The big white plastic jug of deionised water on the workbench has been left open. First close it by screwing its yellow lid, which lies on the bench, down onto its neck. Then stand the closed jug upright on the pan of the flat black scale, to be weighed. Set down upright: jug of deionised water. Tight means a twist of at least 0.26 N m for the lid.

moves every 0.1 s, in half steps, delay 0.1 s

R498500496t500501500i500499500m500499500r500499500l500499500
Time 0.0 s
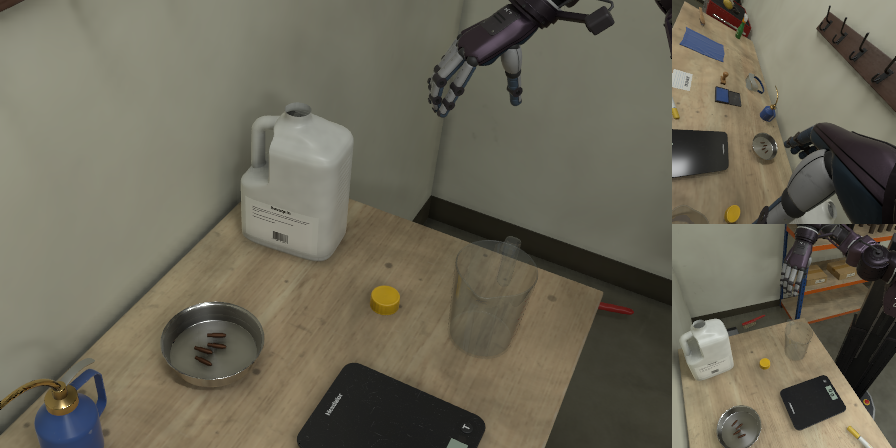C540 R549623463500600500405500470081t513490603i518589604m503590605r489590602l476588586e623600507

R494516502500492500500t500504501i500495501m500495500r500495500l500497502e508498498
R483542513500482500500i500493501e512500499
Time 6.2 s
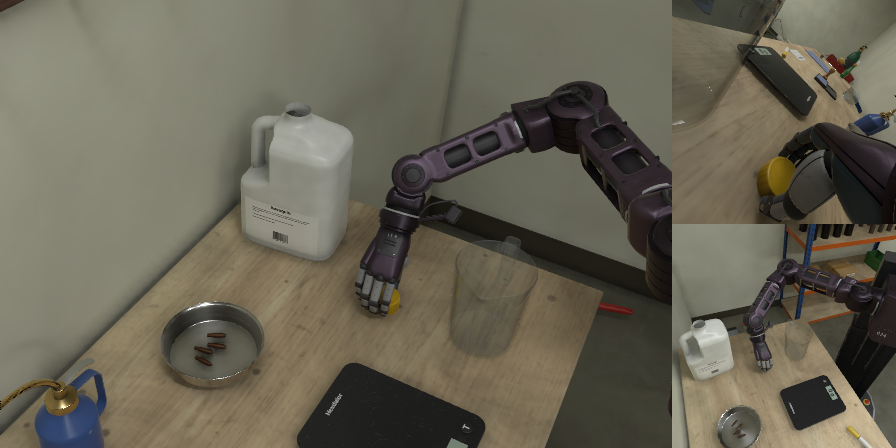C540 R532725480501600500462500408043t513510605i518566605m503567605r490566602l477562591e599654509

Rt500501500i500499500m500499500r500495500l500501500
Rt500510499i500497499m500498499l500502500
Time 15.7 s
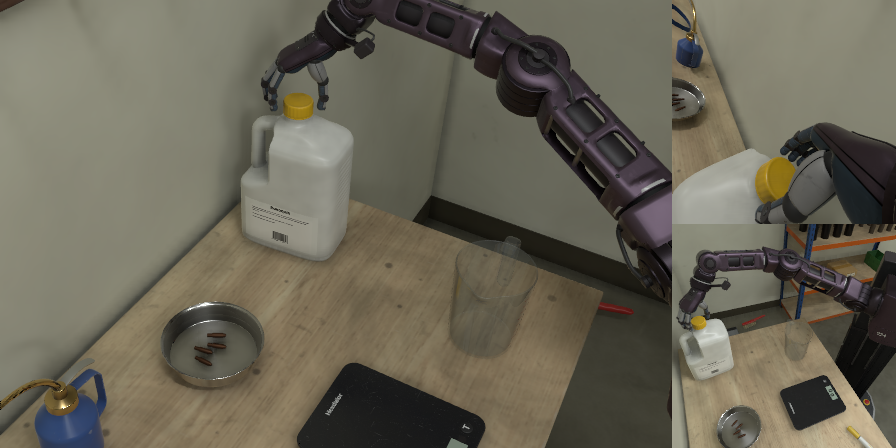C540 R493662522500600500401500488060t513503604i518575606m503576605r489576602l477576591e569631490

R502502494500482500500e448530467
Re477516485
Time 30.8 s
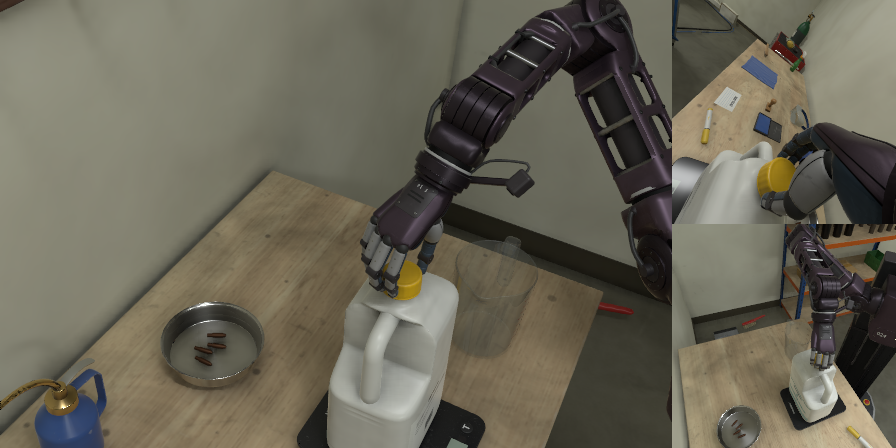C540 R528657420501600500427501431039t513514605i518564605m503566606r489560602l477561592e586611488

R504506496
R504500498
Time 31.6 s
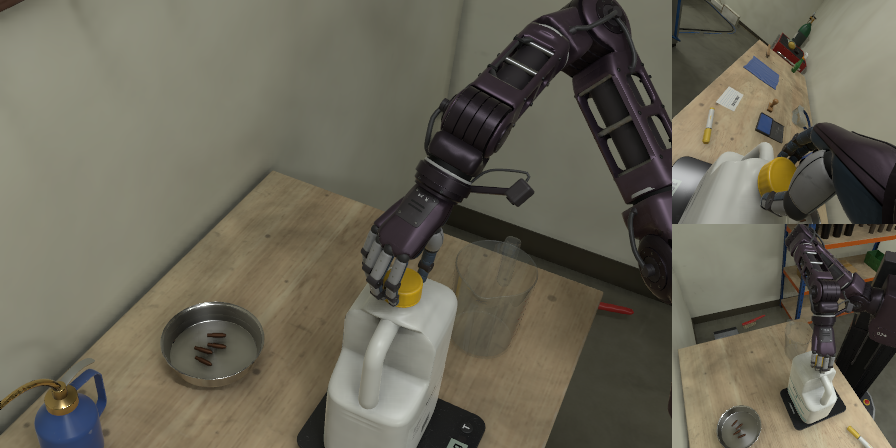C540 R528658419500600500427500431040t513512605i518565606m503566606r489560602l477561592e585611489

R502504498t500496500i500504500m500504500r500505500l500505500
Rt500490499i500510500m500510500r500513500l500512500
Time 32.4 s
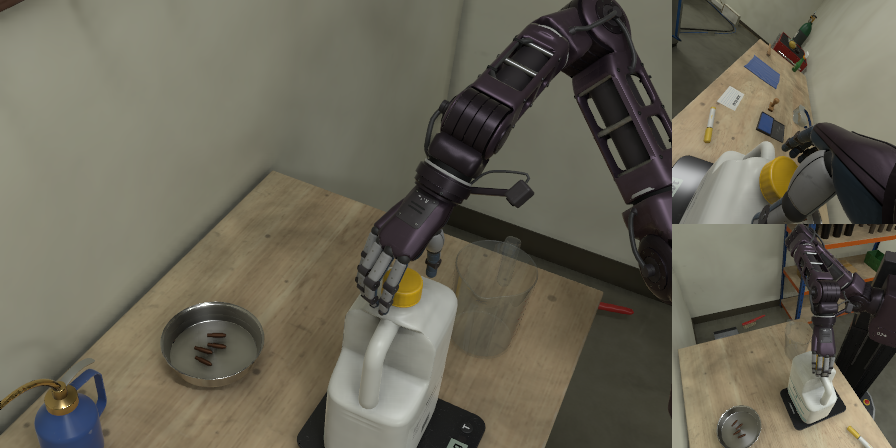C540 R528659419501600500427500431073t513496604i518582606m504582605r489582602l477581589e585611489

R500496498l501500500
R500482498
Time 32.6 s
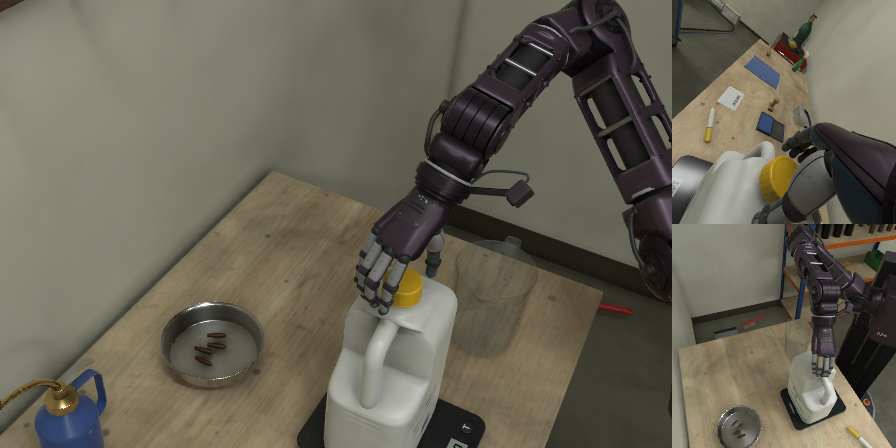C540 R528658419501600500427500431072t513497604i518582606m504582605r489582602l477582589e585611489

R502460498l500499501
R504438498l499500500
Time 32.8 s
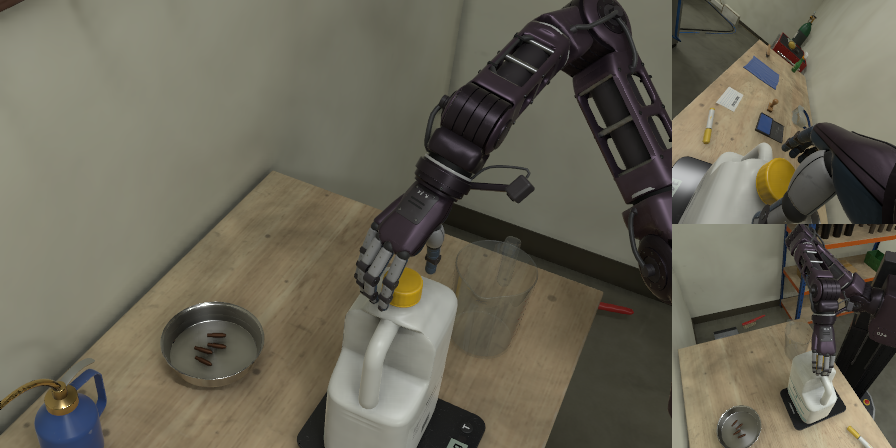C540 R528655420501600500427500431072t513497604i518582606m504582605r489582602l477581589e586610488

R508416498l499501500
R516414499
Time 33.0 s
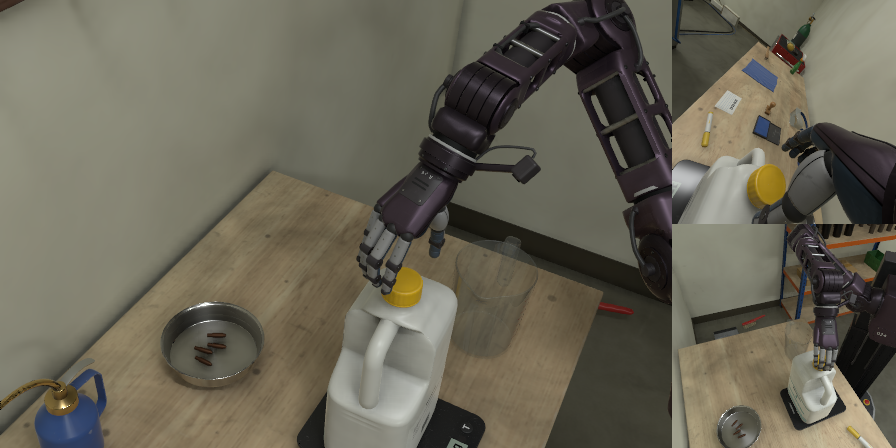C540 R529646420501600500427500431072t513497604i518582606m504582605r489582602l477580590e588608487

R528422500l500502499
R526446501
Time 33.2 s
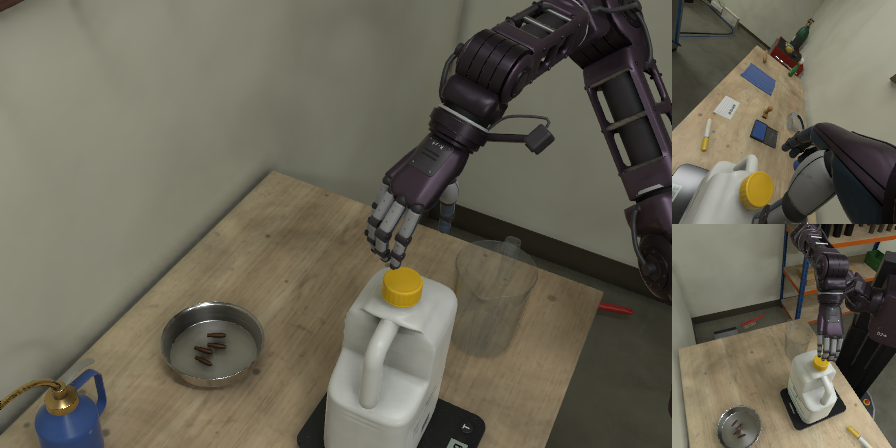C540 R531637420501600500427500431072t513497604i518582606m504582605r489582602l476582589e590606487

R514474501
R504494498
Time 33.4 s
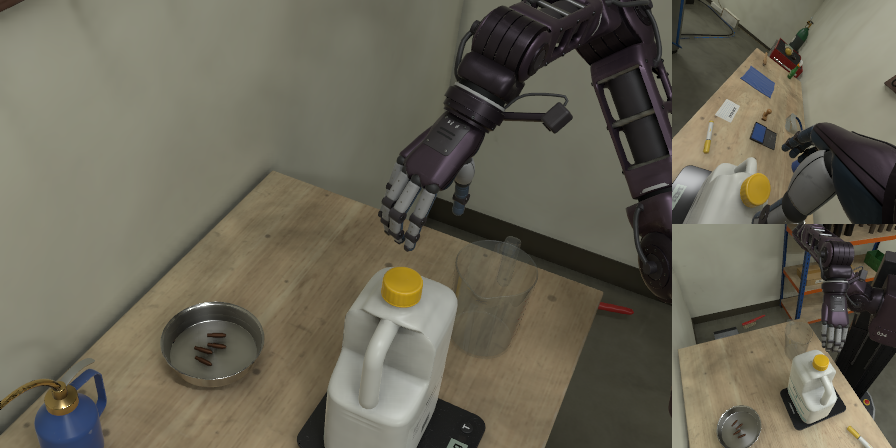C540 R533634420500600500427500431072t513497604i518582606m504582605r489582602l477581589e591605487

hold
hold
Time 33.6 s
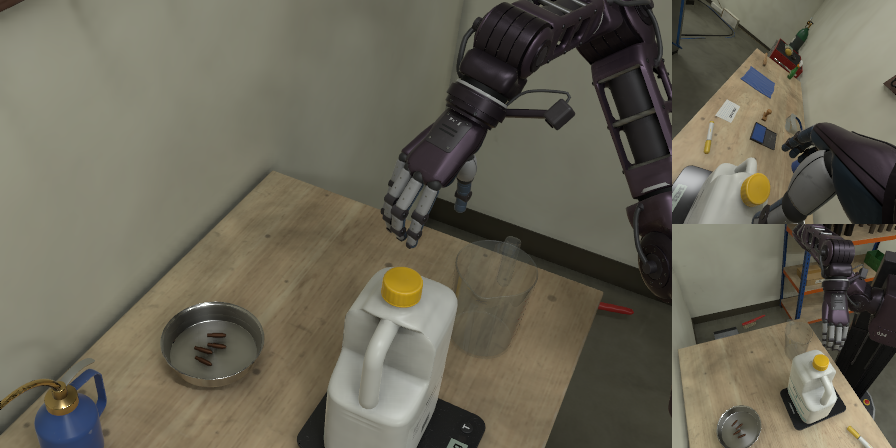C540 R533634420501600500427500431072t513497604i518582606m504582605r489582602l477581589e591605487

hold
hold
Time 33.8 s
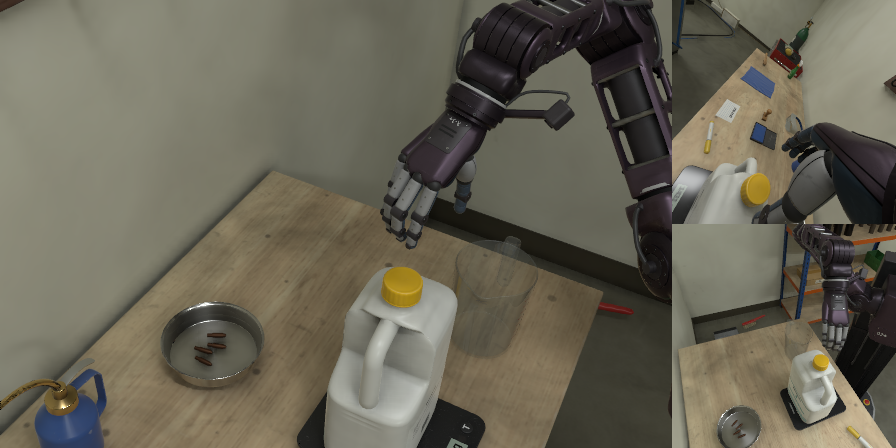C540 R533634420501600500427500431072t513497604i518582606m504582605r489582602l477581589e591605486

hold
hold
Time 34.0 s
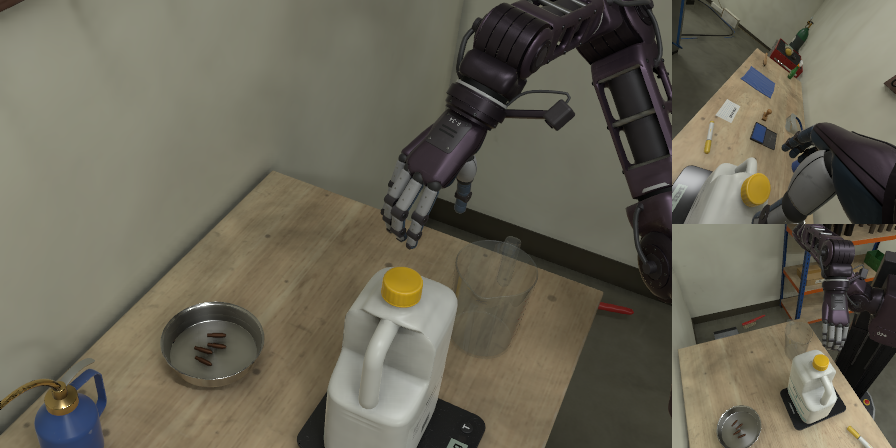C540 R533634420501600500427500431072t513497604i518582606m504582605r489582602l477581589e591605486

hold
hold
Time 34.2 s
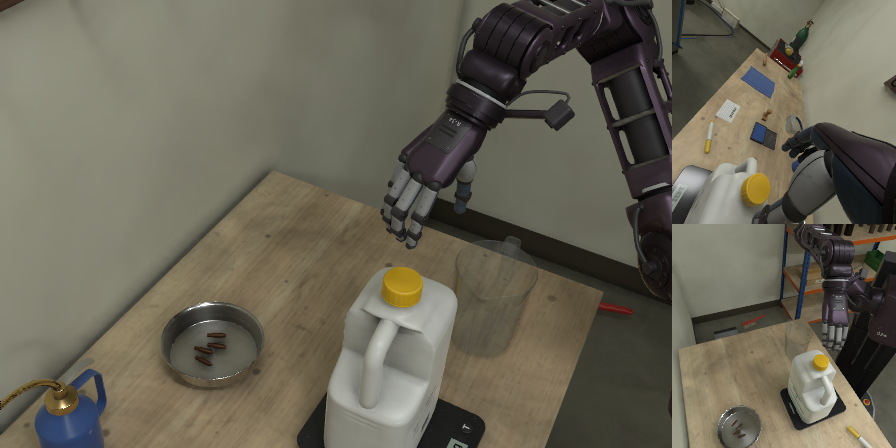C540 R533634420501600500427500431072t513497604i518582606m504582605r489582602l477581589e591605486

hold
hold
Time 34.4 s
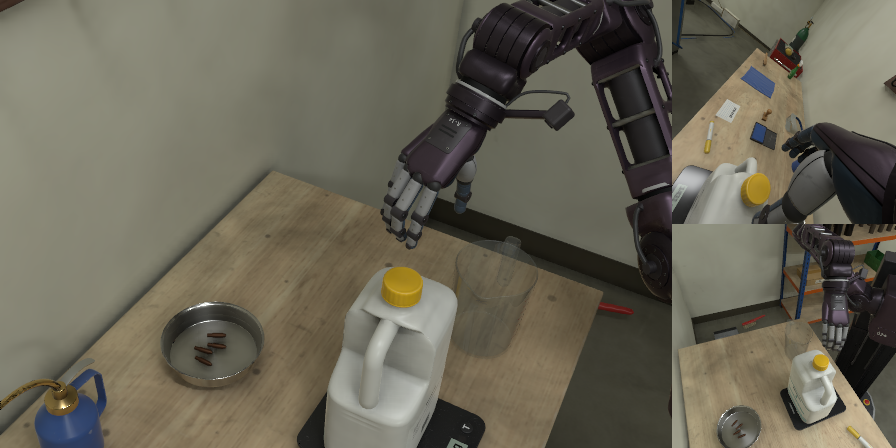C540 R533634420501600500427500431072t513497604i518582606m504582605r489582602l477581589e591605486

done
